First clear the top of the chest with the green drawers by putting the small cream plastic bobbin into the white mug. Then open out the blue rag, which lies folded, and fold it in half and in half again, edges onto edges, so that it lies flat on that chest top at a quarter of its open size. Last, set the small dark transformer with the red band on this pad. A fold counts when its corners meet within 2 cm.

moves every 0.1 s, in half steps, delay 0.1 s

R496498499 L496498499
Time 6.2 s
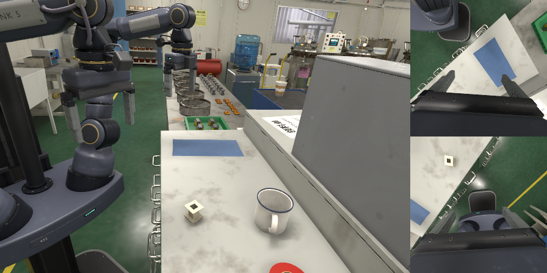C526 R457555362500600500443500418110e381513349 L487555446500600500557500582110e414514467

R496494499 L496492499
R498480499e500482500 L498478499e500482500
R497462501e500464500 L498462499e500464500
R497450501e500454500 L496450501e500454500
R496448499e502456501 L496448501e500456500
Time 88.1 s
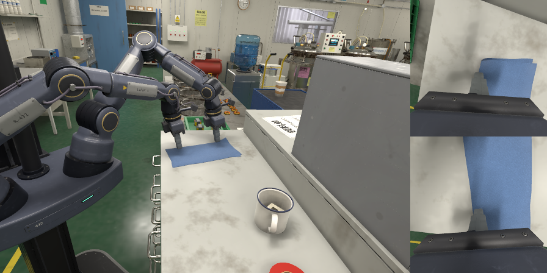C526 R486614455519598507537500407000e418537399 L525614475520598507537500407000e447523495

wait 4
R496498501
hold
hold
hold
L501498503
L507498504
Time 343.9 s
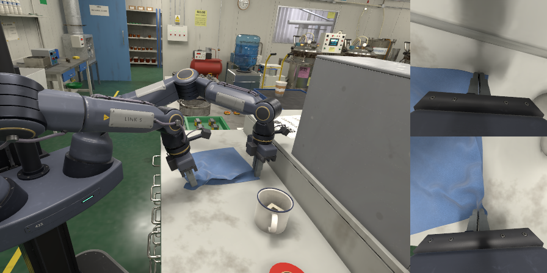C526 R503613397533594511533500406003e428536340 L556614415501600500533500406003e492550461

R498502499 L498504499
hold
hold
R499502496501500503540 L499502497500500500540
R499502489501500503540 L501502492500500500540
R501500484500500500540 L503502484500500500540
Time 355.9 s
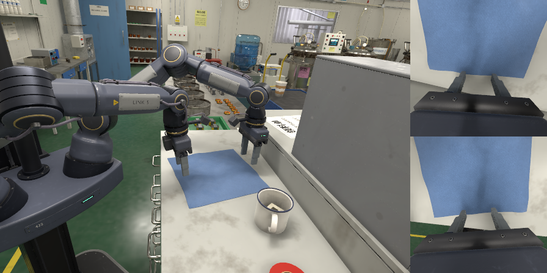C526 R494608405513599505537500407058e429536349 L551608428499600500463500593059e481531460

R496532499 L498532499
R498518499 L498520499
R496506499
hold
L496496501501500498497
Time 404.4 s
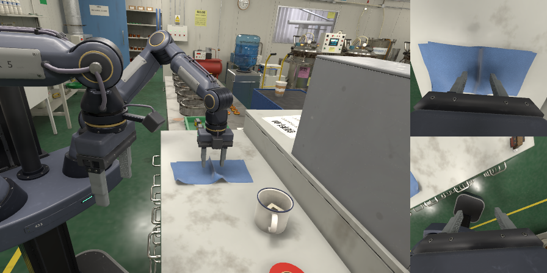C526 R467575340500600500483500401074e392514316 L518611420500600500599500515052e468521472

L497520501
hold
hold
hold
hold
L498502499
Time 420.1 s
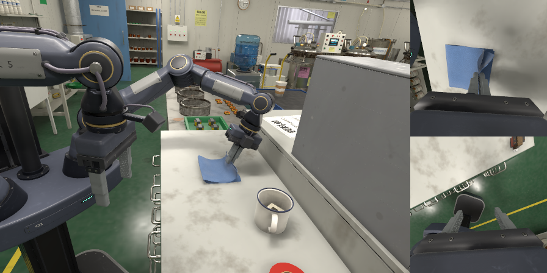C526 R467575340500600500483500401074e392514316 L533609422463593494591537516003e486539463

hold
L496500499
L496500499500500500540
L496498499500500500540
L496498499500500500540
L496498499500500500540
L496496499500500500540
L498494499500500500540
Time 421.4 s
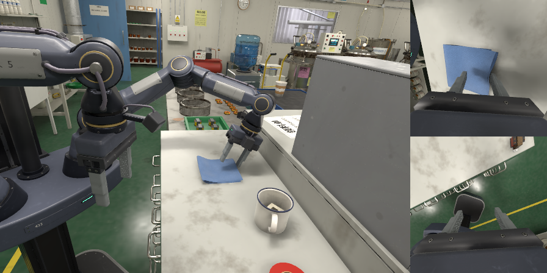C526 R467575340500600500483500401074e392514316 L533608422463593493591538516054e486540462

hold
L500478500501500492500
L504460501503500484500
L497454497504500476500
L484462491504500474500
L471466486506500470500
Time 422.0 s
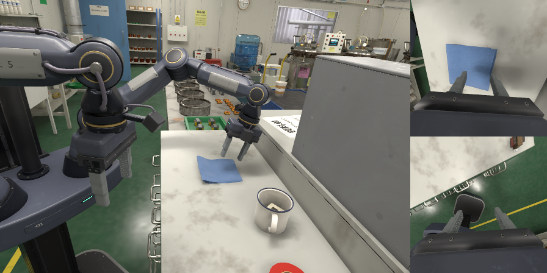C526 R467575340500600500483500401074e392514316 L533600422477597496596523517054e479530464

L464470482506500468500e442440517
L462474481504500470500e443446513
L467478485504500474500e449456507
L480486491502500486500
hold
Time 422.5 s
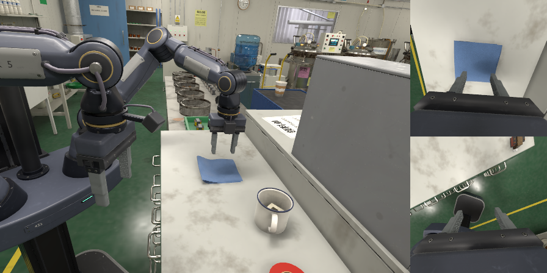C526 R467575340500600500483500401074e392514316 L525595418500600500598500517054e466517467

hold
L498500499500500500500
L496498501501496498520
L487502500500476500500
L481506500500452500500
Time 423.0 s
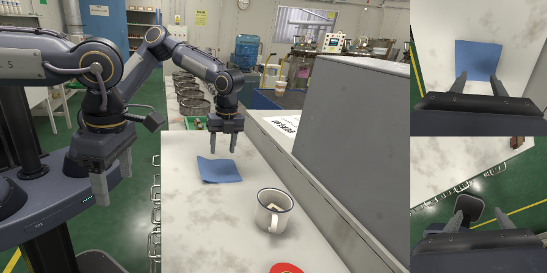C526 R467575340500600500483500401074e392514316 L524595418500600500597500524054e465517466

L477510501500438500500
L473512499500434500500
L471512499500430500500
L473512499500430500500
L475512498500432500500
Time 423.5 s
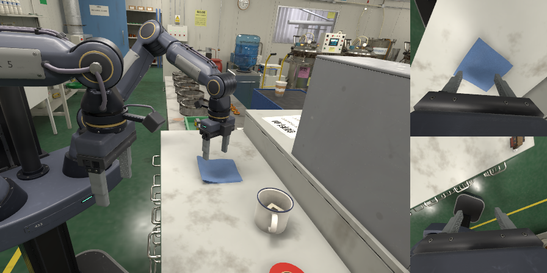C526 R467575340500600500483500401074e392514316 L518599418500600500566500575074e461513464

L473514499500432500500
L471514499500430500500
L471516499500430500500e490494499
L473516498500432500500e492496498
L475516498500434500500e493494496
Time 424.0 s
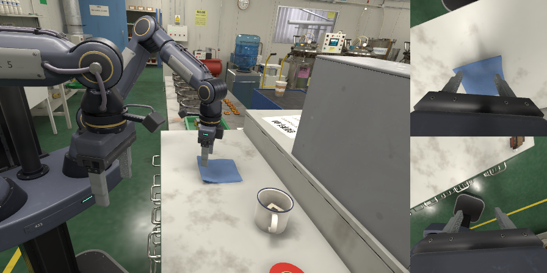C526 R467575340500600500483500401074e392514316 L512603417500600501510499600074e458510463

L478520497500448500500e499496496
L482524496500468500500
L484528499500484500500
L484526499
L484524497
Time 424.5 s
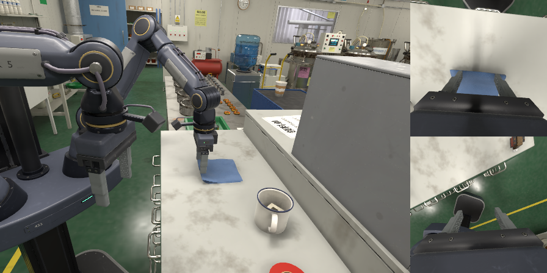C526 R467575340500600500483500401074e392514316 L508610417500600501482499598074e458510462

L486520498
L492510499
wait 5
L497500501
hold
hold
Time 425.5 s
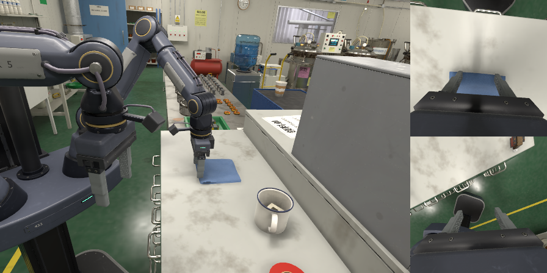C526 R467575340500600500483500401074e392514316 L506613417500600501482499598074e459511462

hold
hold
L498502499
hold
L497502501
L497502501
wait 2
L498484499
L500466500
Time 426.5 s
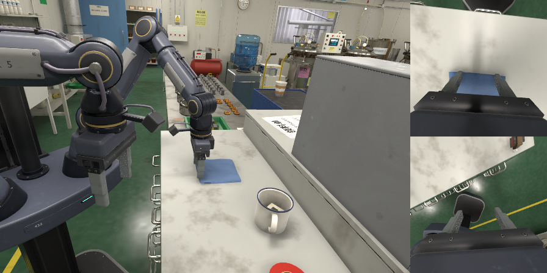C526 R467575340500600500483500401074e392514316 L506613417500600501482499598074e459510462

L510452501498500499500
L520450502
L534450505
L542450505
L541456505
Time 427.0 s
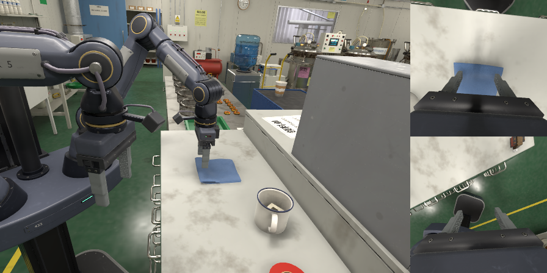C526 R467575340500600500483500401074e392514316 L512601417500600500482500598074e457509462

L530466504
L516480501
hold
hold
hold
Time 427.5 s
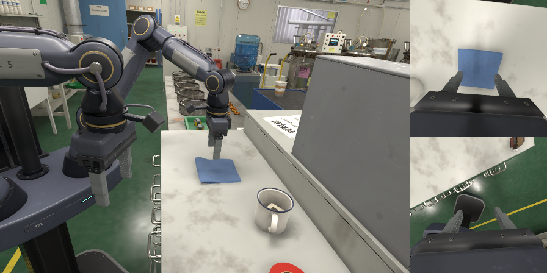C526 R467575340500600500483500401074e392514316 L518595418500600500482500598074e458510462

hold
R511506480499498491500 L487486521501502498500
R528516459499496483500 L477472545501504498500
R542526436498492474500 L466454571500506500500
R555534421496490467500 L461446588500506500500
R560538414495490463500 L457444598500506500500
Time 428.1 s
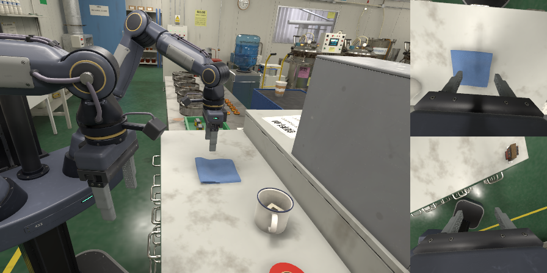C526 R474579330513599499487501401074e389516312 L513589429500600500486500599074e445504465

R560540414497490463500e487530456 L453446605500508500500
R552538426497490470500 L451456604502510501500
R546538435498492474500 L451464610502510501500
R540536444497494478500 L451472612499508502500
R537540445498494480500 L450476614500508500500
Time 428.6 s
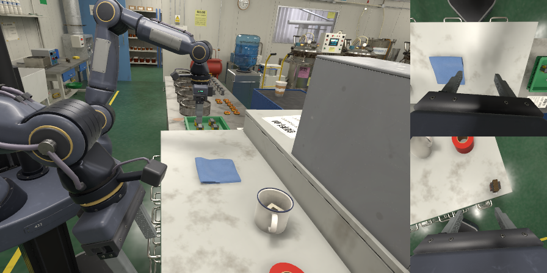C526 R487588312537593499495501400074e388522304 L502578453501600500492500600074e427499463

R536538449498494480500 L452478608502508501500
R533534452498496480500 L455480599502508501500
R524524466498498487500 L468484572502506501500
R514516477499498491500 L478490548502504501500
R506506489 L487496525
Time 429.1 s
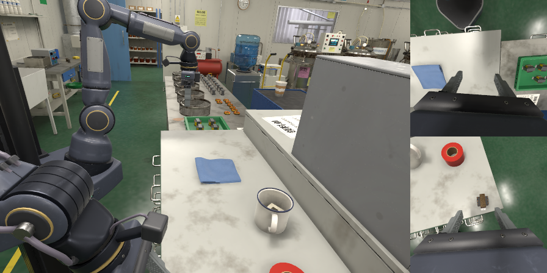C526 R497598299552586500500500400074e390530297 L491573480501600500499500600074e417497458

R501502496
hold
L498498499
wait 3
R498496499
hold
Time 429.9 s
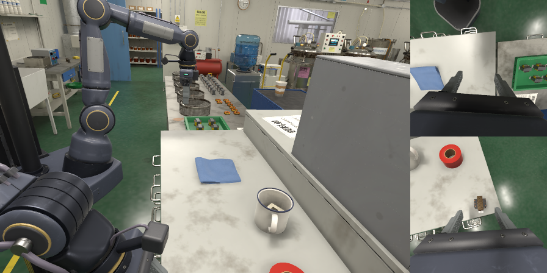C526 R498599298553585500500500400074e390531297 L490572482500600500500500600074e417497458

hold
hold
R505520497
R513540494
R519546494
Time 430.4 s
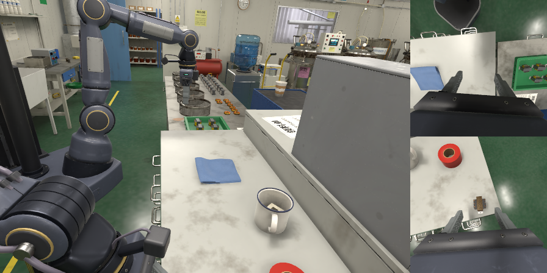C526 R499602297553585500500500400074e391532296 L490572482500600500500500600074e417497458

R520542498e525534489
R519536500e524532491
R517530499e522524497
R510516501e515514501
R502506501e506506502
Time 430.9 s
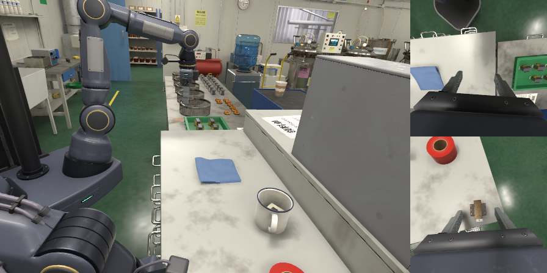C526 R504612297553585500500500400074e398540295 L490572482500600500500500600074e417497458

Re502500501
hold
hold
hold
hold
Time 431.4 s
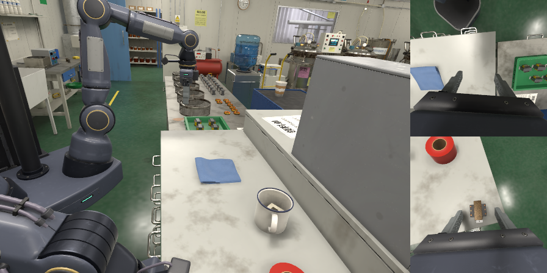C526 R504612297553585500500500400074e398539295 L490572482500600500500500600074e417497458

R497498501500500500460
R497498501500500500460
R497498501500500500460
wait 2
R498498499500500500460
R498498499500500500473
hold
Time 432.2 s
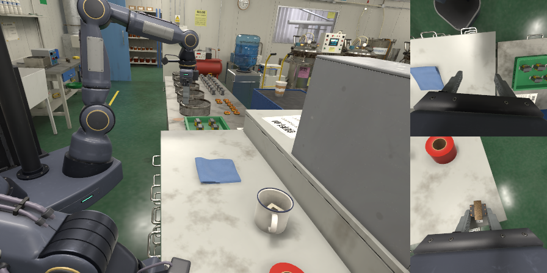C526 R504612297553585500500500400035e398539295 L490572482500600500500500600074e417497458

hold
hold
hold
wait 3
R500478519
R502456539
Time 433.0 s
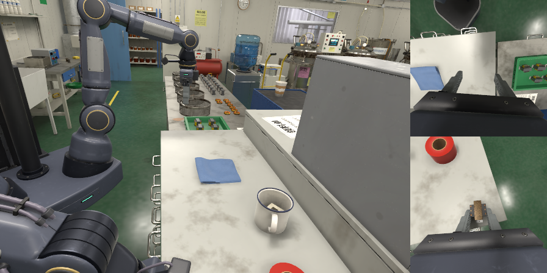C526 R504612297553585500500500400035e398539295 L490572482500600500500500600074e417497458

R507436557
R509432568501498498500
R512440586
R512460599500496500500
R514480610500496500500
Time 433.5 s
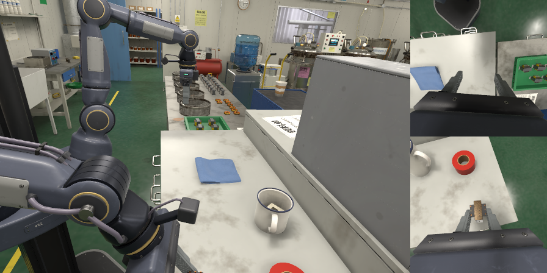C526 R507597315553585501501500400035e401529305 L490572482500600500500500600074e417497458

R514494612500496500500e532490542
R514500616501494498500
R516500619501494498500
R516500619500494500500
R514500618500494500500
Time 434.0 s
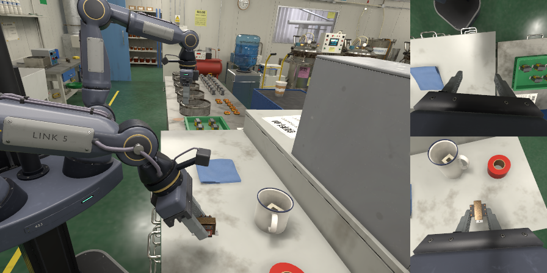C526 R511597345553585503506500400035e410526318 L490572482500600500500500600074e417497458

R515500614500494500500
R514500616501494498500e542508558
R514502618501494498500
R515500614501494498500
R514500616
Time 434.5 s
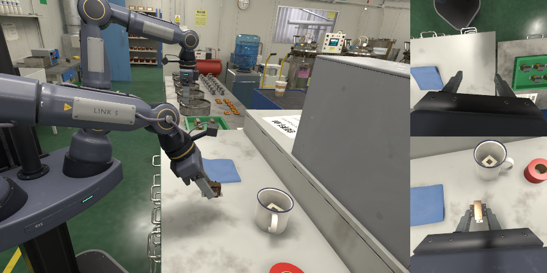C526 R516597376553585506511500401035e421528335 L490572482500600500500500600074e417497458

R514500616500496500500
R515500614500494500500
R514500610501494498500
R510506592501496498500
R507514570e522530549
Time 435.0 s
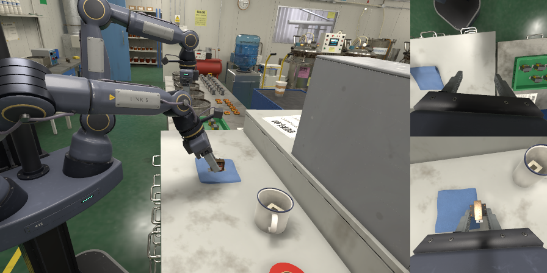C526 R520598406553585508515500401035e429534355 L490572482500600500500500600074e417497458

R505524550501498498500
R504530539
R502532532
R499532527500500500500
R499518515
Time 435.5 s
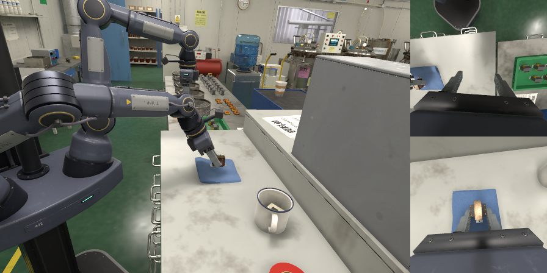C526 R522606418553585509516500401035e432540363 L490572482500600500500500600074e417497458

R498504506
hold
R496498499
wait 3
R497496497
hold
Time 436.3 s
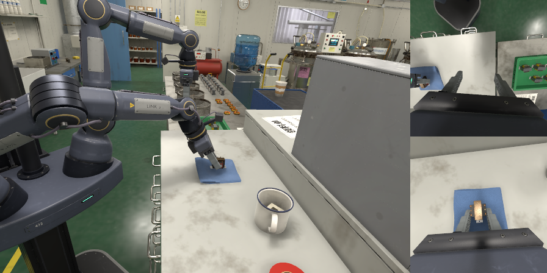C526 R522608419553585509516500401035e433541364 L490572482500600500500500600074e417497458

hold
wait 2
R497502501
R498506499
R496508499
R496506499
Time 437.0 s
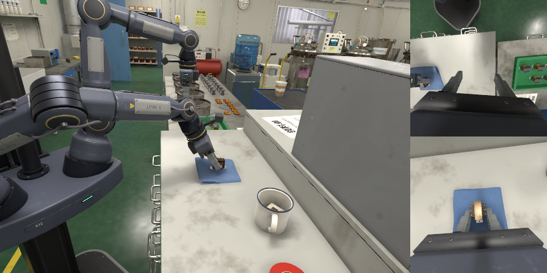C526 R522609419553585509516500401035e433541364 L490572482500600500500500600074e417497458

R496506499
R498506499
R498506499
R496506501
R496508501
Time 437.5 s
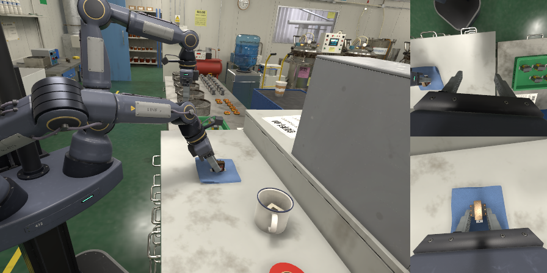C526 R522611419553584509516500401035e433542364 L490572482500600500500500600074e417497458

R498496499
hold
R498498499
hold
hold
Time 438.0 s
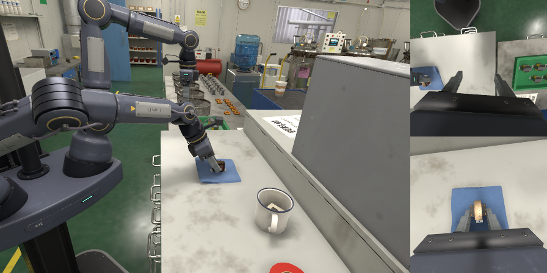C526 R522611419553585509516500401035e433542364 L490572482500600500500500600074e417497458

hold
R496498501500500500525
hold
hold
hold
hold
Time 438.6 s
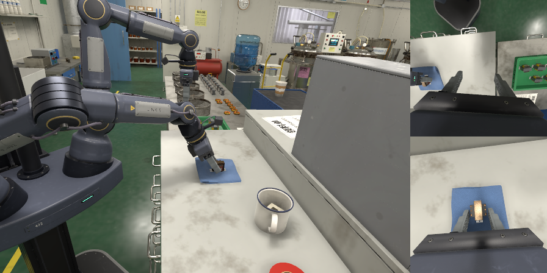C526 R522611419553585509516500401057e433542364 L490572482500600500500500600074e417497458

hold
hold
hold
R484478497
R470456494
R461438491
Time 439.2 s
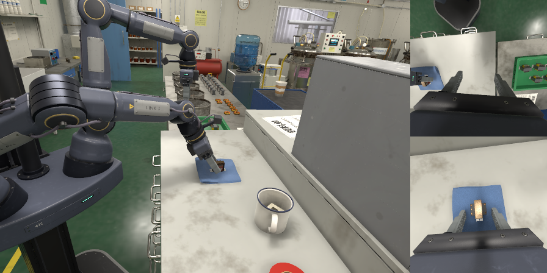C526 R520607418553584509516500401060e431538363 L490572482500600500500500600074e417497458

R456436488
R448438479499500504500
R440442466499500510500
R431450448497500516500
R423456435498500520500e462462437
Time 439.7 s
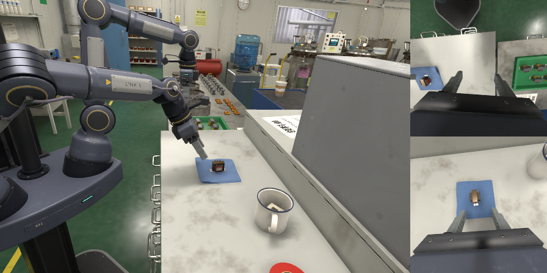C526 R506592411548587508516500401060e422525353 L490572482500600500500500600074e417497458

R416456428497500522500e457464433
R416458428497500522500e455466439
R416458428497500522500e451468444
R418458429497500522500e449472450
R422460430495500522500e449476456
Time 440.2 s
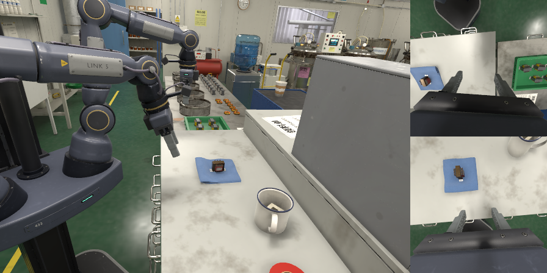C526 R485581392531595505516500401060e409515337 L490572482500600500500500600074e417497458

R430464439496500518500e456480462
R447474455498500514500e467486472
R466482470499500510500
R482490486
R491496495
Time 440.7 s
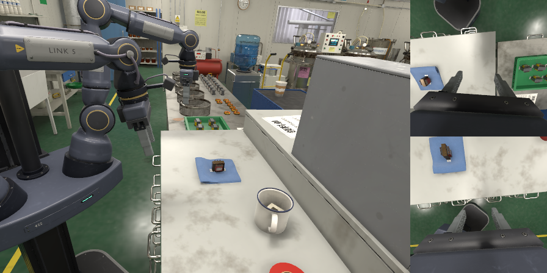C526 R474575382521598504516500401060e401512331 L490572482500600500500500600074e417497458

hold
hold
hold
hold
hold
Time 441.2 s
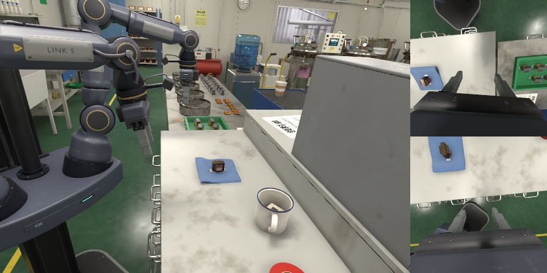C526 R474575382521598503516500401060e400512330 L490572482500600500500500600074e417497458

hold
hold
hold
hold
hold
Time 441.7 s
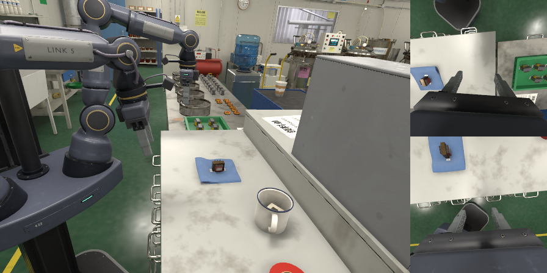C526 R474575382521598503516500401060e400512330 L490572482500600500500500600074e417497458

done
